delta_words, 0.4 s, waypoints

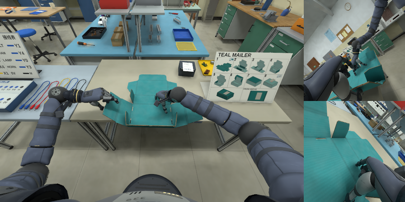R 54 575 448, -1 100 4, -48 -4 88, 77, tips 14 -19 119, 15 103 124, 6 44 75, -10 40 66, -22 39 60. L -202 461 351, 58 81 8, -80 59 -11, 44, tips 15 -6 119, 15 -87 120, 6 -44 74, -10 -40 66, -21 -39 59. Base. Head 2 50. Camera 586, 0 77 64, 100 0 0

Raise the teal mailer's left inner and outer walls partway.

R right 3 down 16 near 4 tipnear 2 tipright 1 close 16t500503501i502488503m500500500l500500500 L right 61 up 32 away 13 tipnear 1 cw 4 tipleft 7 close 1t500499500i500500500m500500500r500500500l500501501 B500500500
